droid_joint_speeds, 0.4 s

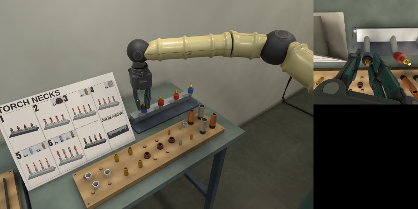R joints 103 1 81 70 106 87 -107, 789 237 108, 0 0 -100, -8 -100 0, 25. Torso joints 560. Camera 54 452 643, 76 -29 -58, -37 -93 -2

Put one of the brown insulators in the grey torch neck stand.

[0.03, 0.03, 0.01, 0.04, 0.01, 0.02, 0.01, 0.78, 0.000]
